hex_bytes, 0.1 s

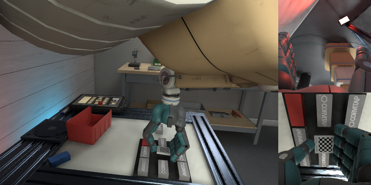R 108 388 578, -4 100 0, 99 4 -10, 45, tips 0 -38 180, 43 33 183, 14 33 183, -14 33 183, -43 33 183. L -795 347 277, 0 100 0, 78 0 63, 156, tips 0 97 180, 43 -93 183, 14 -93 183, -14 -93 183, -43 -93 183. Camera 1292, 1 30 96, 100 -4 0

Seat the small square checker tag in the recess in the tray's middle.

819805821800800800CDA800800800800800800800800800800800800800800800800800800800800800000800800800800800800800800800800800800800800800
